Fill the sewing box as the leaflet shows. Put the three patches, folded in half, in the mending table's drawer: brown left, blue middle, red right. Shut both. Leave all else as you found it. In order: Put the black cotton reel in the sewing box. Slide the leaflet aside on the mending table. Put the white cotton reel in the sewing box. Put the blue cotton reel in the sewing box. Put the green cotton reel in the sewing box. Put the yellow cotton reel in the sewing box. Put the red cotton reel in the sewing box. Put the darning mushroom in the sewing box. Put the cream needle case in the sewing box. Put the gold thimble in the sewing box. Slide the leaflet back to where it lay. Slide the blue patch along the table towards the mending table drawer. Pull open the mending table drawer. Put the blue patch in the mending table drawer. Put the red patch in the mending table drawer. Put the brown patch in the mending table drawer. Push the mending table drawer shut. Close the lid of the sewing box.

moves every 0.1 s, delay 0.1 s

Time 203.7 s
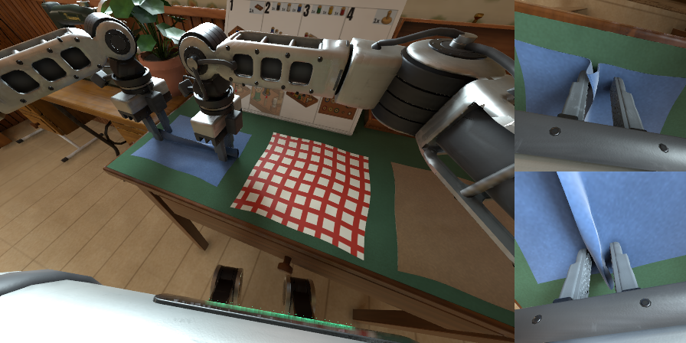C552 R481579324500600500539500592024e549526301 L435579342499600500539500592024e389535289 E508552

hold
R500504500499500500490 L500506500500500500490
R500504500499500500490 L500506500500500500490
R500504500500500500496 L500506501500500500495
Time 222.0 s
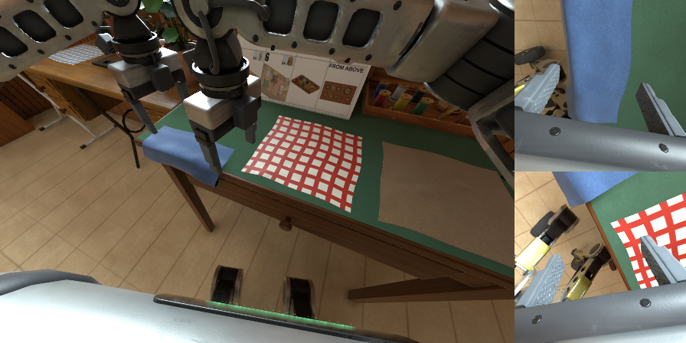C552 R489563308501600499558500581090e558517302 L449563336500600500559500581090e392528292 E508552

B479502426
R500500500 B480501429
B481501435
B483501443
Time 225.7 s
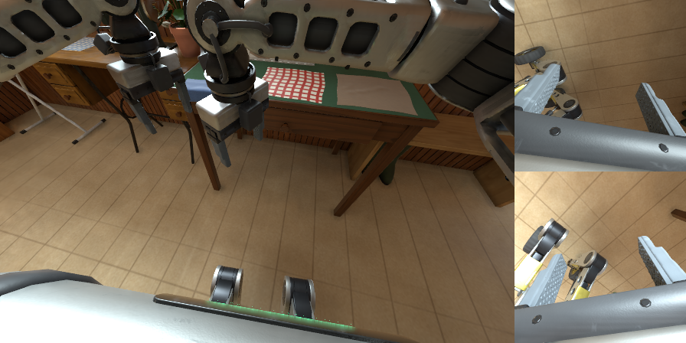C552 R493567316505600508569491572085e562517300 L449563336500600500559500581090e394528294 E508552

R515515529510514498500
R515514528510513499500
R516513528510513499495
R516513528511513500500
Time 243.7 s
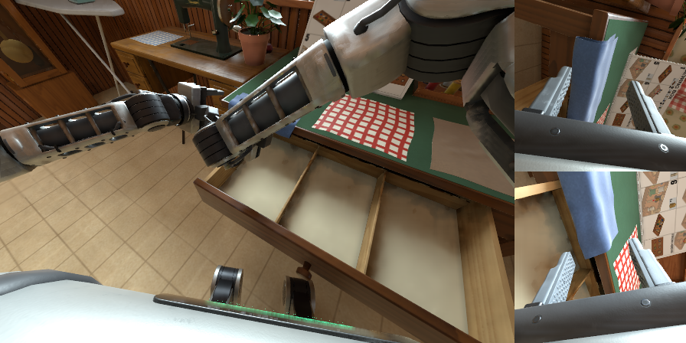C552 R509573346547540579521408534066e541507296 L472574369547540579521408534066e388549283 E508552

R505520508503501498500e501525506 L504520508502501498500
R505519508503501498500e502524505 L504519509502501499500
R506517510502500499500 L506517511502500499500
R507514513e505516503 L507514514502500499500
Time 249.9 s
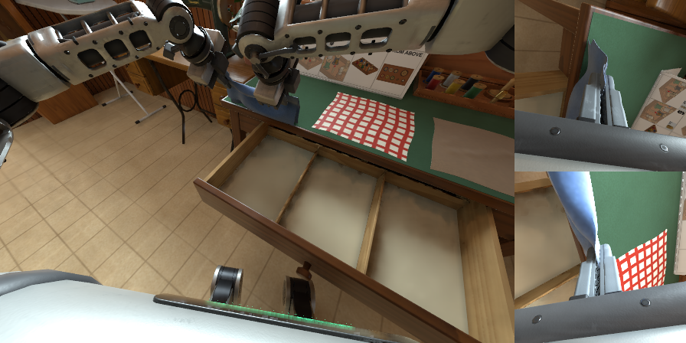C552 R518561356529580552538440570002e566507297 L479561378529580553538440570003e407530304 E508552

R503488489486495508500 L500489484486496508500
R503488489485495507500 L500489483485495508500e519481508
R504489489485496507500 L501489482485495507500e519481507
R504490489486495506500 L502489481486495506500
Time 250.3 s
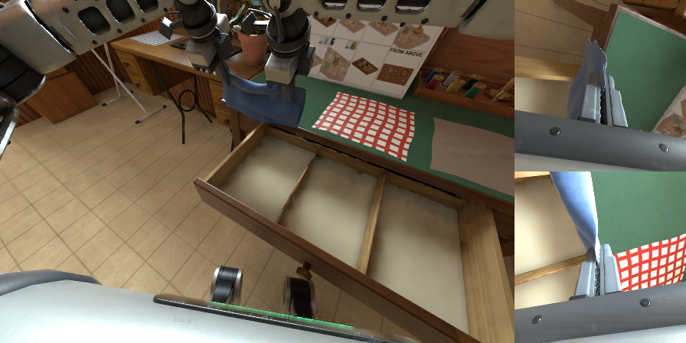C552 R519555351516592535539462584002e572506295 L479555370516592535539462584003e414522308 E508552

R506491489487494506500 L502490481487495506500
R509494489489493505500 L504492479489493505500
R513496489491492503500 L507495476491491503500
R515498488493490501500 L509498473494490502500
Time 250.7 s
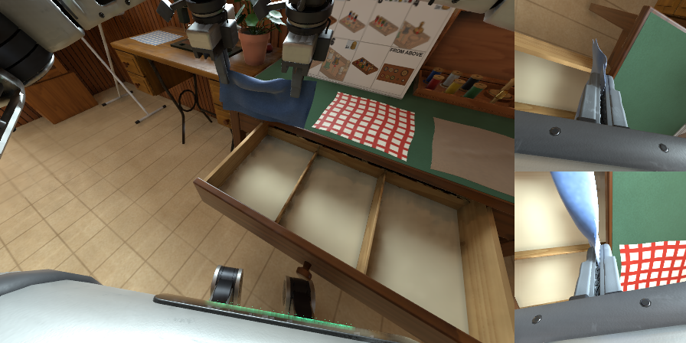C552 R523552346506598519532480593002e577506294 L481551361506598518533481593003e421517310 E508552

R517500487495489501500 L510500471496489501500
R518501487497488501500 L512501469497488501500
R518501488497488500500 L514501469497488501500
R517501489497488500500 L515502470497488500500
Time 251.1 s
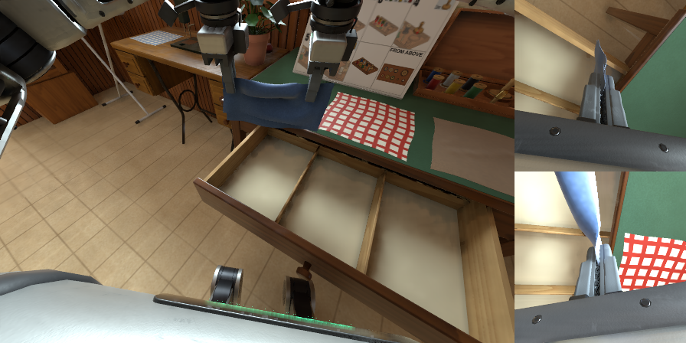C552 R531552340502599512514488598002e587508291 L487551347501599513514487598003e423516310 E508552

R517502490497488500500 L515503470497488500500e506495501
R517502489497488500500 L516502469496488500500
R516502488497488500500 L516501469496488500500
R515502488497488500500 L517501470497487500500
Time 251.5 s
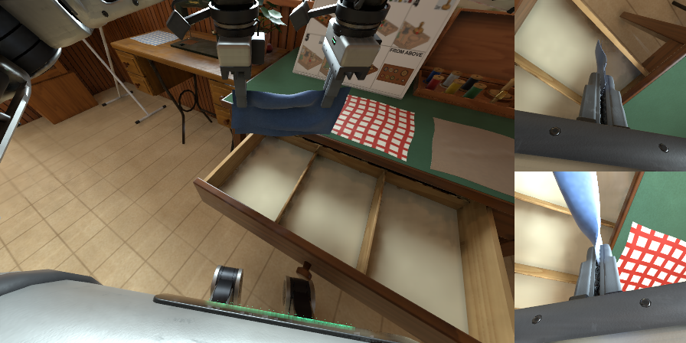C552 R538552336500600509498491600002e593510288 L493552335500600509498491600003e425515311 E508552

R515501489497488500500 L518501470497487500500
R514501488497488499500 L518500470497488499500
R513502488497488499500 L518500470497488499500
R513502488497488499500 L518501469497488499500
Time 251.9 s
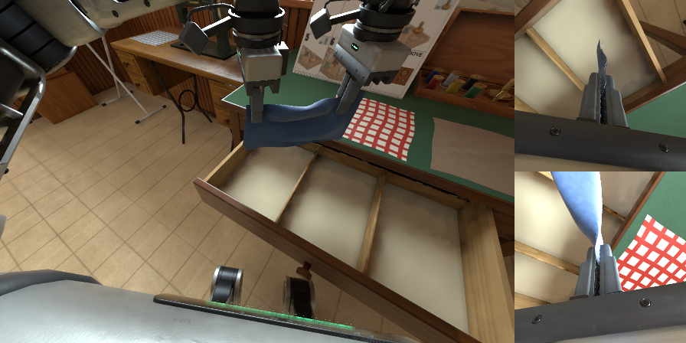C552 R544553331499600504479496598002e599511284 L500553322499600505479495598003e430514312 E508552

R513502488497487499500 L518502469497488499500
R513502489498487499500 L519503470498488499500
R514503490498488500500 L521503472498487499500e519494501
R514504491498488500500 L522504473498487499500e522493500
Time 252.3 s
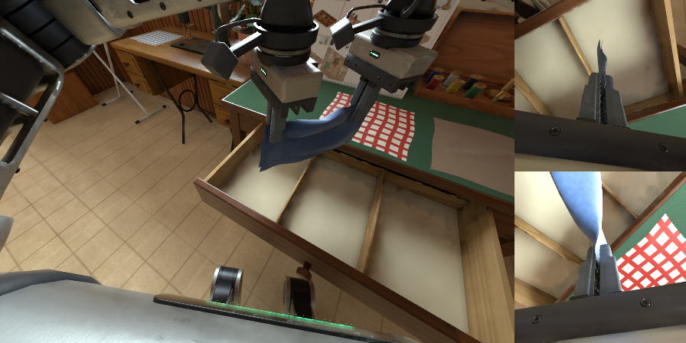C552 R550554326500600501461499592002e604513281 L509554308500600501461499592003e437513313 E508552

R514504492499488499500 L523505474499488500500
R514505492500487499500 L524505476500488500500
R513505492500487500500 L525505476500487500500
R512505492500487500500 L525506476500487500500
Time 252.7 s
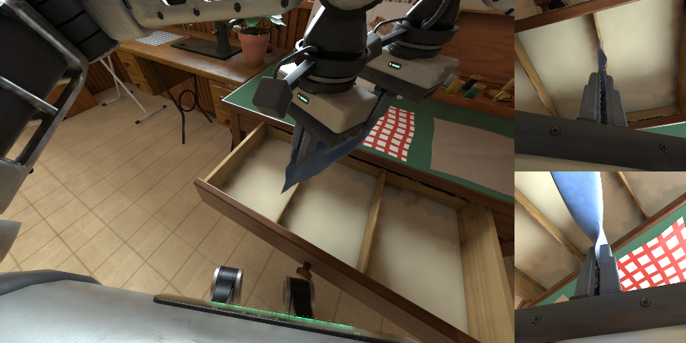C552 R556556322500600500444500583002e609515277 L519556297500600500444499583003e448510313 E508552

R512505492500488500500 L525506477500487499500
R512506491500488500500 L525505478499487499500
R511506491500487500500e510503488 L525505478499487500500
R511505491500487500500e509501488 L526506477500488500500
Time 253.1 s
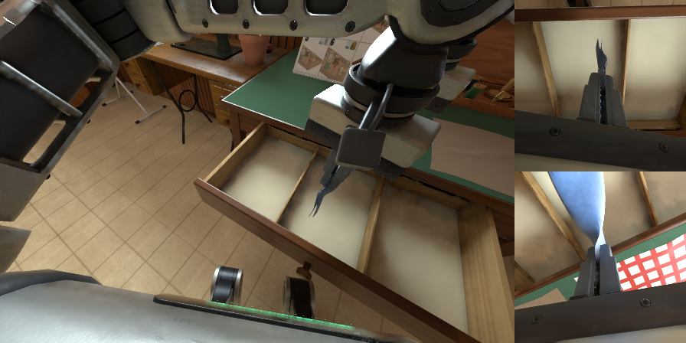C552 R562559318500600500427500569002e615518271 L532559286500600500427500568003e464508310 E508552

R511504491500488500500 L526506478500488500500
R511504492500489500500 L524504481500489499500
R509504493499490500500 L521503484500490499500
R505503495499493500500 L514503489500493500500
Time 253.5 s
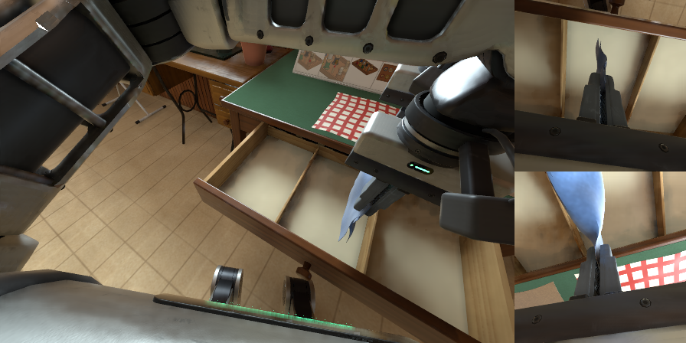C552 R566561315500600500418500557002e618519267 L541560278500600500418500557003e474508307 E508552

R503502496500496500500 L508502493500496500500
L504501497
R501500500500499500500
R500500500
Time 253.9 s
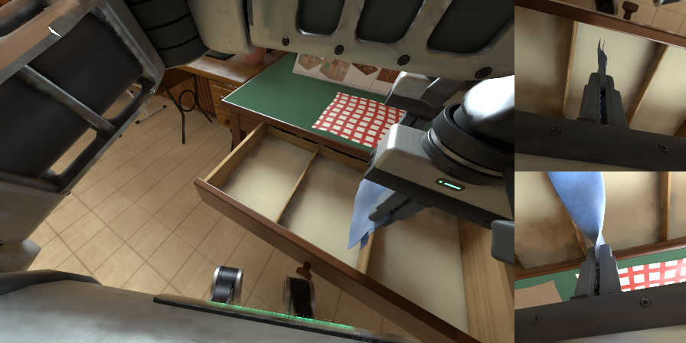C552 R568561313500600500415500552002e619519265 L545561276500600500415500552003e479508304 E508552

hold
hold
hold
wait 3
R501502500 L501502499500500499500e499496499
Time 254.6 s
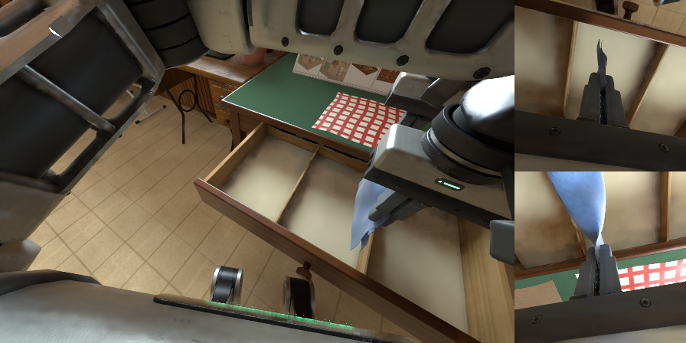C552 R567561313500600500414500552002e619519265 L545561276500600500415500552003e479508304 E508552

R502505499500500499500 L502504498e501499499
R505510497499500498500 L503509497499500499500e501505501
R507515495498500497500 L506514496498500498500
R509518495498500497500 L508518495498500497500
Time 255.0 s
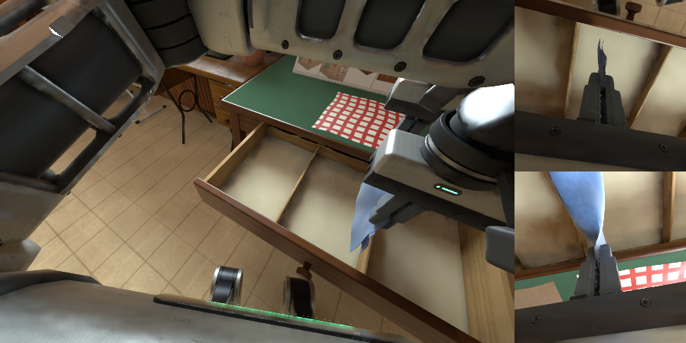C552 R569564312502600499415502552002e620521264 L546564275502600499415502552003e479509304 E508552

R509520495498500497500 L509520494498500496500
R509521495498500496500 L508521494498500496500
R508522495498500496500 L507521494498500496500
R504522497498500496500 L505522496497500496500
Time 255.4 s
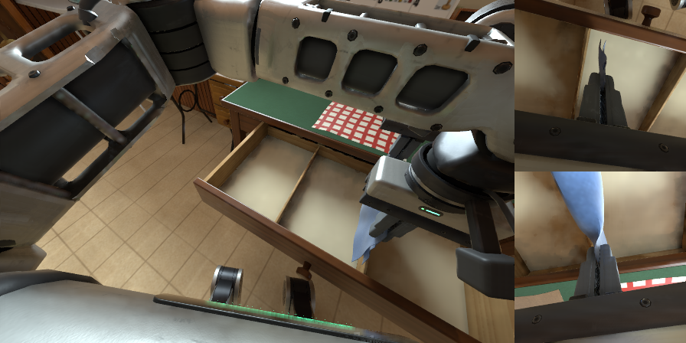C552 R572572311507600496415508552002e621523263 L549572273506600496415507552003e480513305 E508552

R501522499497500496500 L502522499497500496500
R496521502497500496500 L497521502497500495500
R492519505498500496500 L493519504497500495500
R489517506498500495500e488503519 L489517507498500496500
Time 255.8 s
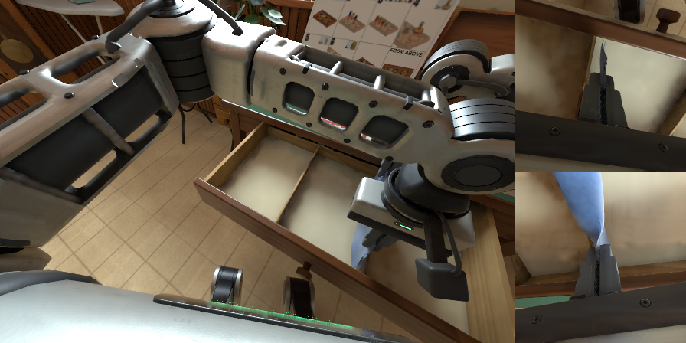C552 R573582310512599492416515552002e619527266 L550581272513599492416515552003e478520307 E508552

R487515507497500495500e486501520 L486515508498500496500
R486514509497499496500 L485514508497500496500
R485513510497500496500 L485514509497500496500
R485513509498500496500 L485513509497500496500e474508508
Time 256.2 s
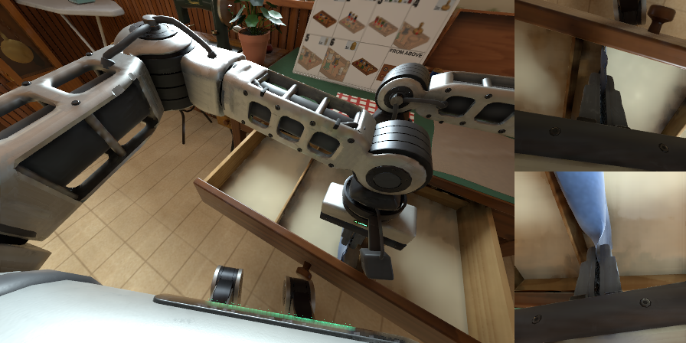C552 R567589313519597488417523550002e613528275 L544588275519597488417522551003e469525311 E508552

R486515509498500496500 L485514509497500496500
R486515509497500496500 L486514510498500496500
R485514508497500495500 L486514510498500496500
R485513509498500495500 L486514510497500495500
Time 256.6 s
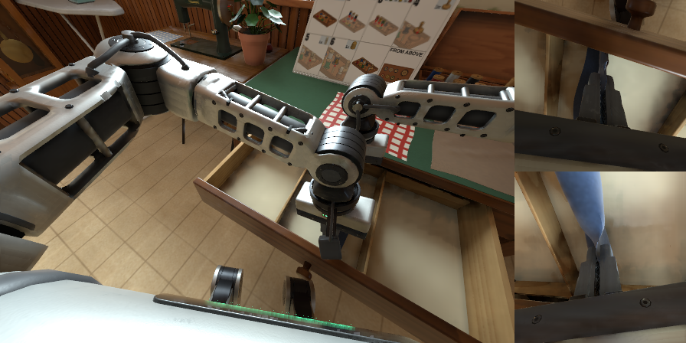C552 R561595317525595484418530550002e604531283 L538594279525596484419529550003e458529314 E508552

R486514510498500496500 L485514510497500496500
R485514509498500496500 L485514510497500496500
R485513508498500496500 L486514508498500496500
R488511507498500496500 L488512507498500496500
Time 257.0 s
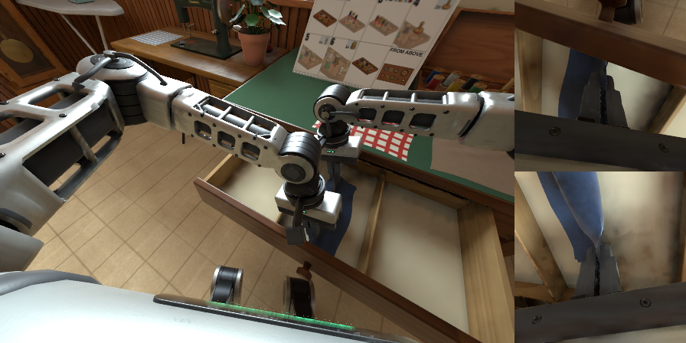C552 R553602322533592480421538548002e591535292 L531601284532592480421538548003e444536315 E508552

R491509505498499497500 L491509506498500497500
R494506504 L494507504
R496503503500500499500 L497504502
L499502501
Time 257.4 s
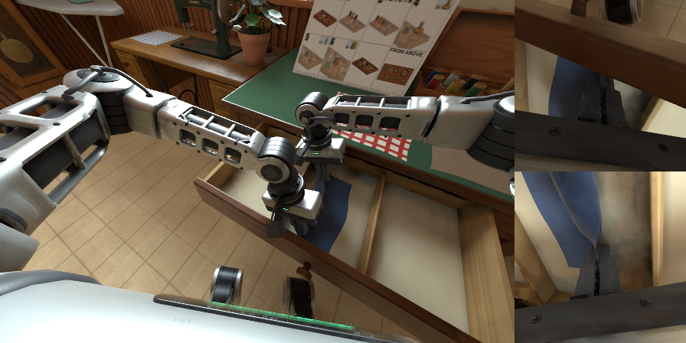C552 R550605324536591478422542547002e586537294 L527605286535591478423542548003e439539314 E508552

R500501500 L500501500500500499500
L500500500
R500500500
R500499500499500500516 L500500500500500500515
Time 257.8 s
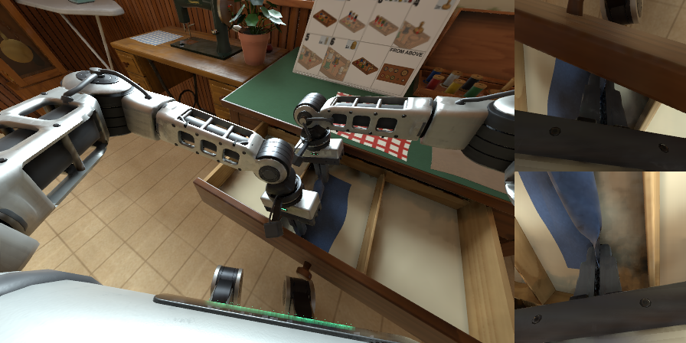C552 R550606324536591479423542547002e586537294 L527605286536591478423542548003e439539314 E508552

hold
R500500500500500500500 L500500500
hold
R500500500500500500516 L500500500500500500516
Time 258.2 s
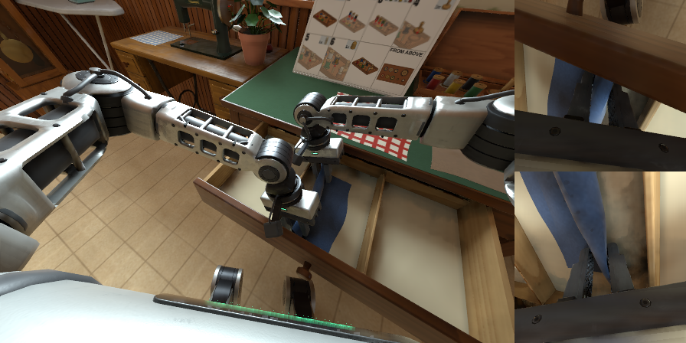C552 R550606324536591478423542547018e586537294 L527605286536591478423542547018e439539314 E508552

hold
L500499500
R499498500 L499497501
R498494501 L498494502
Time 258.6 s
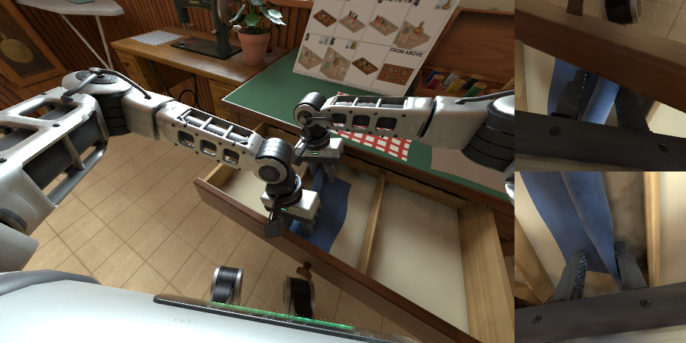C552 R550606324536591478423543547034e586537294 L527605286536591478423542547034e439539314 E508552

R496489503 L495489503
R494484505500500500506 L493484504500500500503e493488500
R493480505501500501500e496483502 L493480505500500501500e493483501
R494477504501500502507e498478502 L493478504501500502506
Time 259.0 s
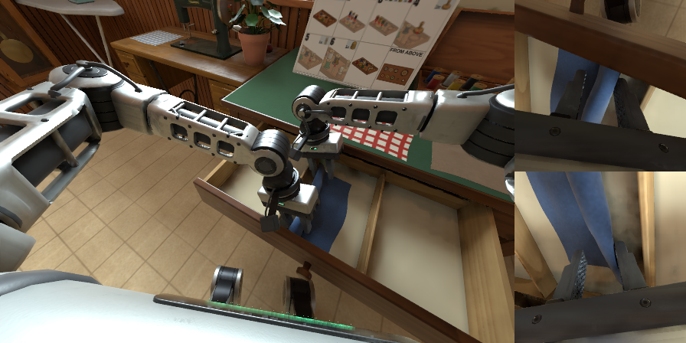C552 R548600325536591478422542547040e584533295 L525600288536591478423542548037e435534314 E508552

R497476501502500504500 L496478502503500505500
R500476500504500507506 L500477499504500507507
R503477499506500509500 L503476497505500509500
R504476497506500510507 L503475498506500510507
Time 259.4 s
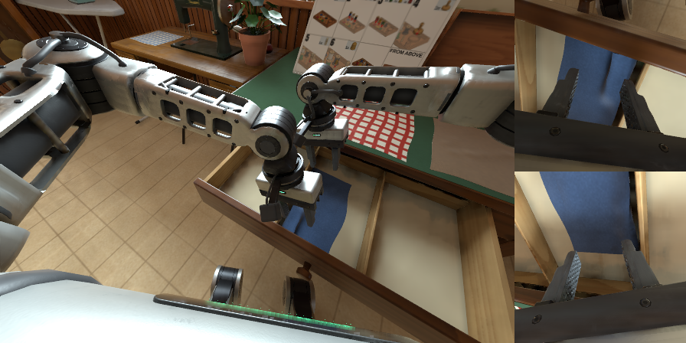C552 R547590326529594483419533549049e590526293 L523590288529594482420534549050e440525315 E508552

R504476497506500510500 L504476498506500510500
R503476499506500510507 L505476498506500510507
R503475499505500509500 L505476499506500510500
R504475498505500509505 L505476499506500509505
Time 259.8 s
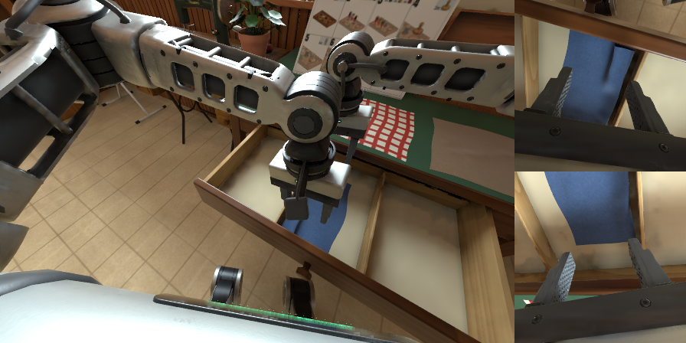C552 R548579325514599492416516551063e600522286 L525579287514599491416516551064e451514314 E508552

R504479498505500508500 L504479499505500508500
R503482498504501507500e514493487 L503482498504500507500
R502488499503501505500e510494490 L502487499503500505500
R501492499502500503500 L501492499502500503500
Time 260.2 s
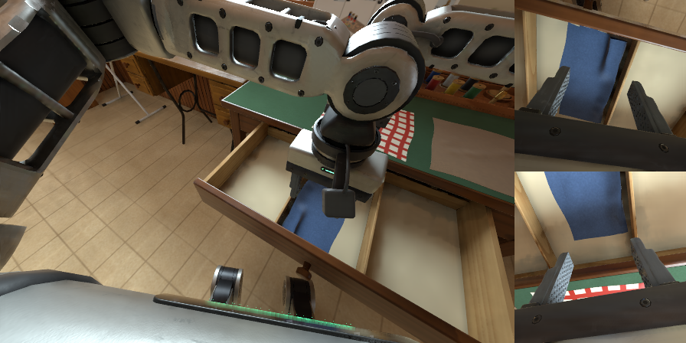C552 R550570324502600499415503552068e606519281 L527570287502600499415503552069e458507311 E508552

L500497499501500502500
R500499500500500501505 L500499500500500501504
L500500500500500500500
L500501500500500500497
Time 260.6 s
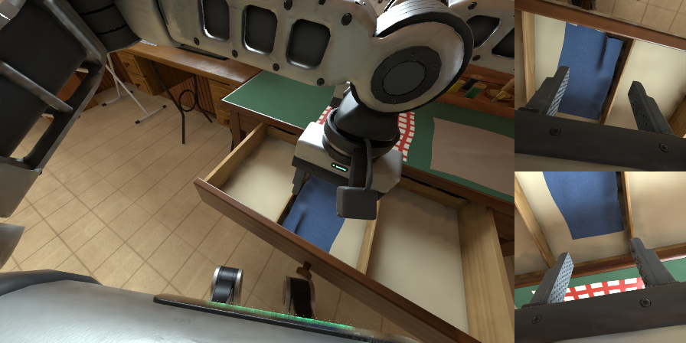C552 R550568324500600500415500552073e607519280 L527568286500600500415500552073e459506310 E508552

R500500500500500500497
hold
hold
L501503500500500500496
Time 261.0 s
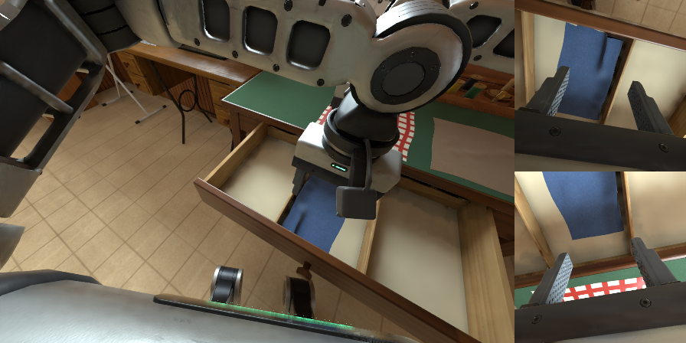C552 R550568324500600500415500552070e607519280 L527569287500600500415500552070e459506310 E508552

L502507499500500500484
L504513499
L505519498500500499484e507506500
L506524498
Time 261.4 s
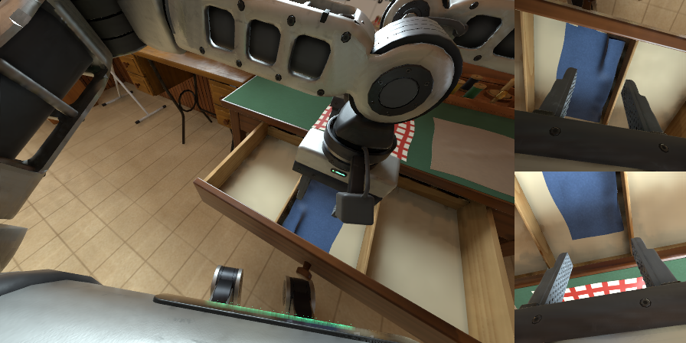C552 R550568324500600500415500552070e607519280 L528572286500600500415500552054e461508311 E508552

L508527498500500500484
L509529497
L507529496500500500486
L507529497
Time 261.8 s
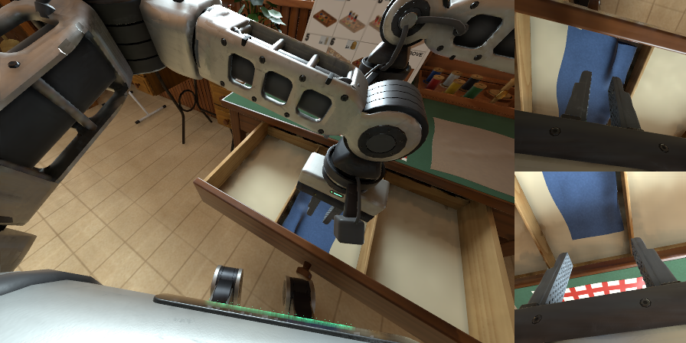C552 R550568324500600500415500552070e607519280 L532585285500600500415500552008e467515311 E508552

L507529498500500500495
L506529498
L504529499
L502527500e506510499
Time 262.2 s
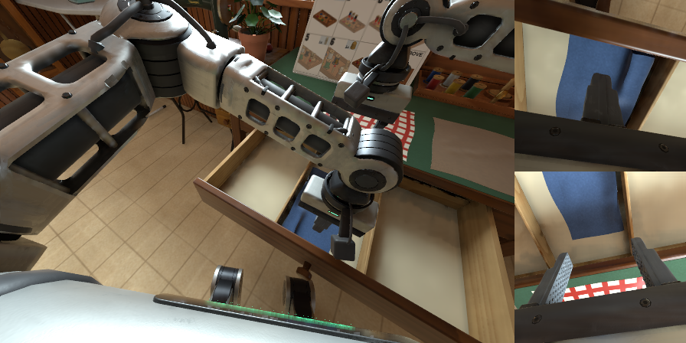C552 R550568324500600500415500552070e607519280 L534598284499600500415500552000e471522310 E508552

L502523499e505510499
L501517499e504508499
L500513500e501507500
R500500500 L500509500
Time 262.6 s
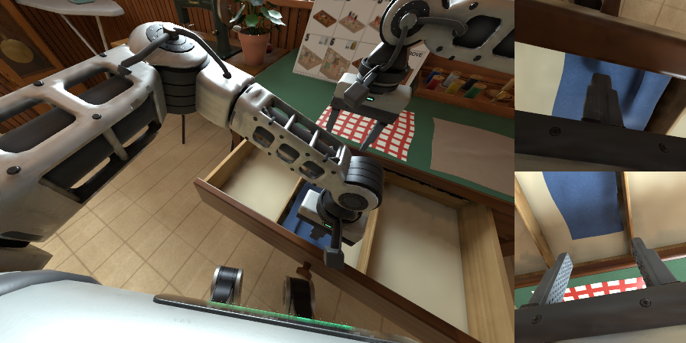C552 R550569324500600500415500552070e607519280 L535607284500600500415500552000e473526310 E508552

L501505499
L500502500
L500502500
hold
hold
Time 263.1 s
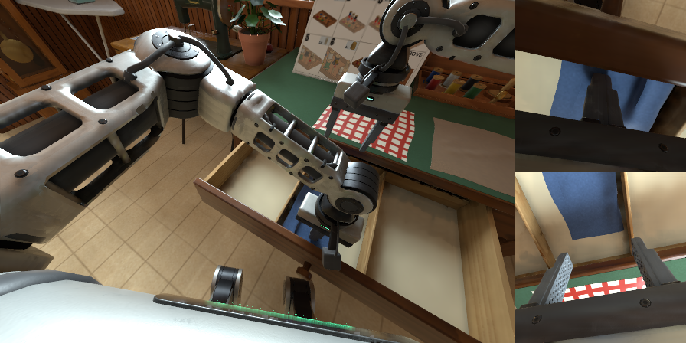C552 R550568324500600500415500552070e607519280 L535609284500600500415500552000e474527310 E508552

L501502499
L503502498
L506501496
L507501495
L508502495
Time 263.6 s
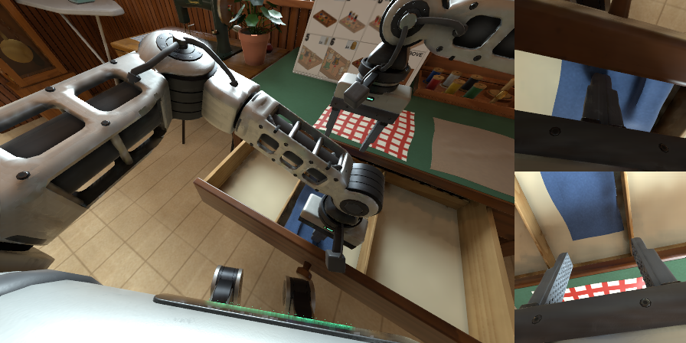C552 R550568324500600500415500552070e607519280 L537609283500600500415500552000e476527309 E508552

L508502495
L506502496
L503502497
L502502498
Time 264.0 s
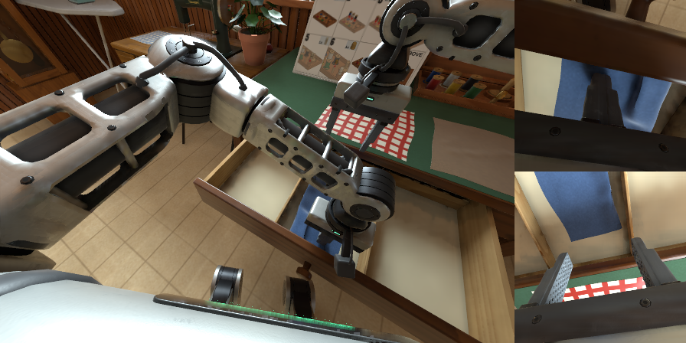C552 R550568324500600500415500552070e607519280 L539609281500600500415500552000e478528308 E508552

hold
hold
hold
L500497499
L499491499
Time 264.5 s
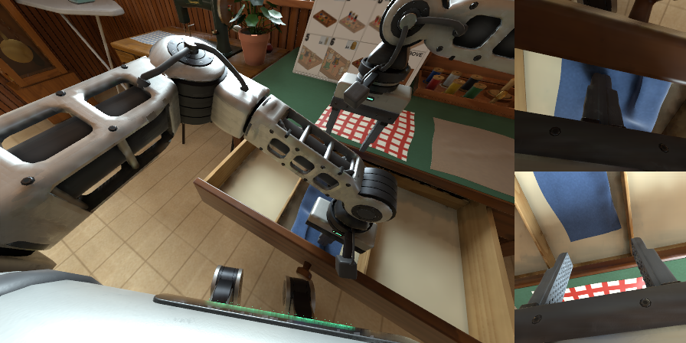C552 R550568324500600500415500552070e607519280 L540609281500600500415500552000e478528308 E508552

L498481501
L497472503500500500514
R501500500500501500500 L493467506500501500511
R501501501500503500500 L488466509500503500517e482478505
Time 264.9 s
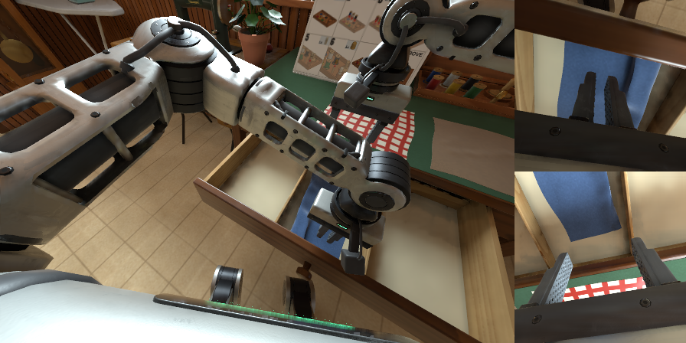C552 R550568324500600500415500552070e607519280 L539599282500600500415500552014e476524309 E508552

R501501502500504500500 L485466510500504500500e478476505
R502501503500504500500 L483465511500504500537
R503500503500504500500 L481466512500505500500
R503500503500505500500 L480467513500505500517
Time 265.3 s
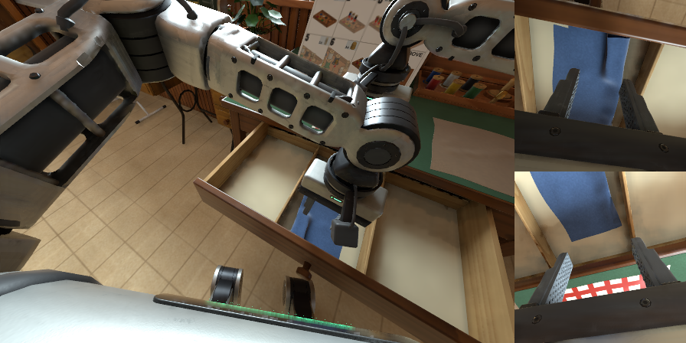C552 R551569325500600500418500558070e607519280 L531582287501600500419500558048e464513311 E508552

R502500504500506500500 L481468513500505501500
R502500505500506500500 L482470514500506501505
R500500508500509500500 L482478520500509501500
R499500511500512499500 L481487527500512500500
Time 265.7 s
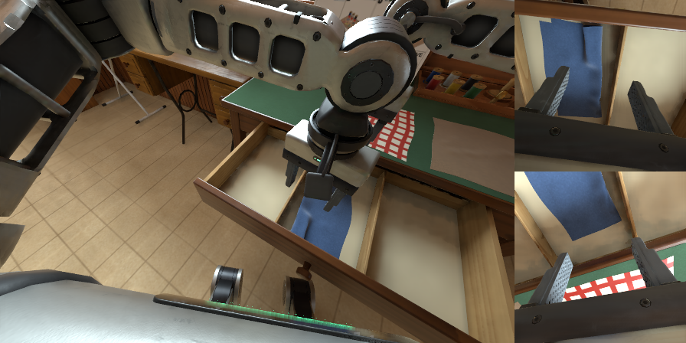C552 R552569327500600500424500564070e607519280 L523570293500600500424500565070e455508312 E508552

R498500514500514499500 L482494533500514500500
R498499515500516500500 L483497537500515500500
R499498515500516501500 L483498537500516501500
R499498515500516500500 L483499536500517501500e482503500
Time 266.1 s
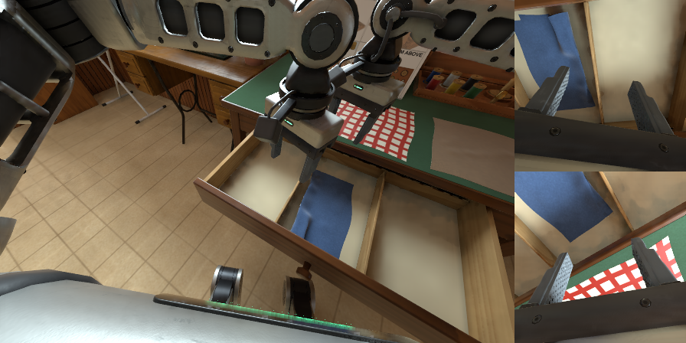C552 R551568334500600500442500582070e602519284 L514567309500600500442500582070e442511313 E508552

R499498516500516500500 L484499537500517500500
R498498516501516500500 L484499538500516500500
R496499516501516500500 L485500538501516500500
R495500515500516500500 L487500538501516500500
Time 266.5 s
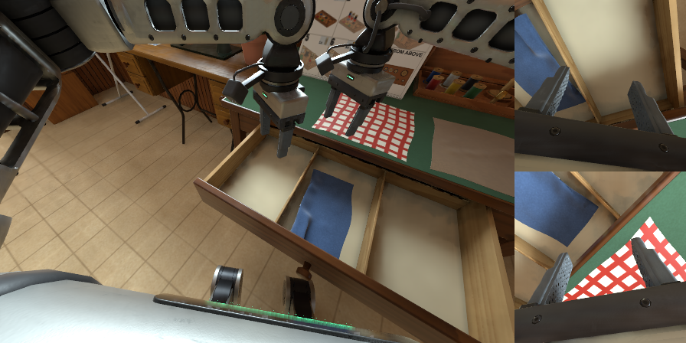C552 R550568341500600500464500593070e598518287 L507567326500600500464500593070e436513313 E508552

R493501514500516500500 L488500538500516500500
R492502515500515500500 L489501539500516500500
R491502515500515500500 L489501539501516500500e503502501
R491501515500516500500 L489501538501516500500
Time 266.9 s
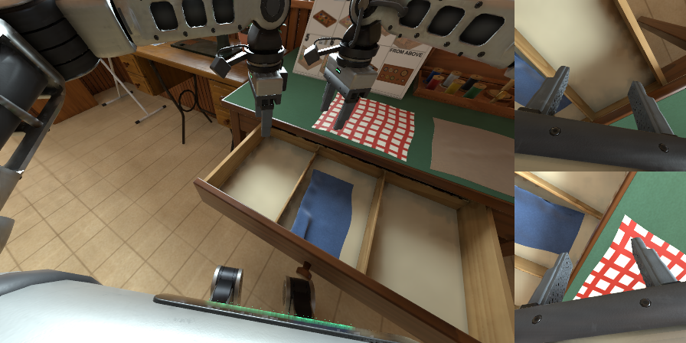C552 R547568347500600499484501599070e593519290 L503567340500600499485501599070e436516313 E508552

R492501515501515500500 L490501538501515500500
R492501515501515500500 L491502538501515500500
R492501513500514500500 L491502535501514500500
R493501511500512500500 L491502530500512500500
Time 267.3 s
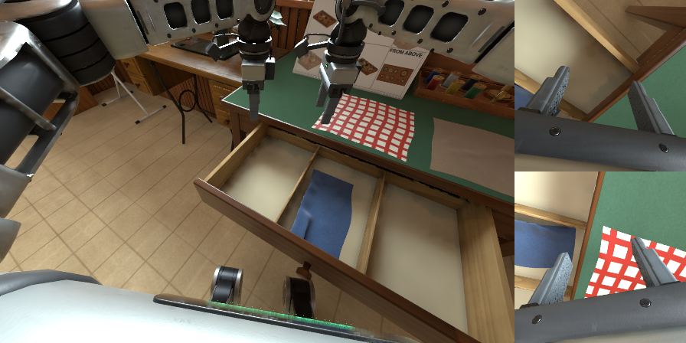C552 R543569353500600500508500600070e585519294 L498568357500600500508500600070e439518314 E508552

R495501508500508500500 L494501521500509500500
R497501505501505500500 L498500513501506500500
hold
hold
